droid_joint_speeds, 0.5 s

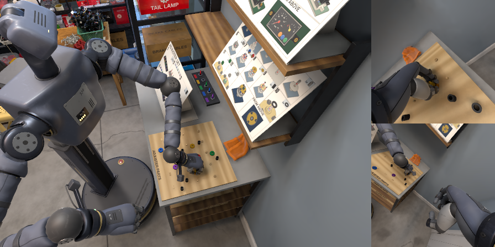R joints 36 77 -19 123 92 -73 -1, 441 -300 352, 0 0 -100, 76 64 0, 11, tips 17 28 107, 17 66 108, 6 43 74, -10 40 66, -21 39 60. L joints 62 14 -100 80 29 -83 113, 553 52 28, 0 0 -100, -86 -51 0, 4, tips 15 -37 124, 24 -56 125, 6 -55 125, -10 -42 56, -22 -42 51. Torso joints 789. Base. Camera 662 -400 1082, -19 55 -81, 95 31 -1

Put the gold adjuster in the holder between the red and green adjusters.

[0.00, 0.00, 0.00, 0.00, 0.00, 0.00, 0.00, 0.88, 0.000, 0.000, 0.000, 0.000, 0.000, 0.000, 0.000, 0.000, 0.000, 0.000, 0.000, 0.000, 0.000, 0.000, 0.000, 0.05, 0.06, 0.04, 0.11, 0.03, -0.07, -0.02, 1.00, 0.000, 0.000, 0.000, 0.000, 0.000, 0.000, 0.000, 0.000, 0.000, 0.000, 0.000, 0.000, 0.000, 0.000, 0.000, 0.000, 0.000, 0.000, 0.000]
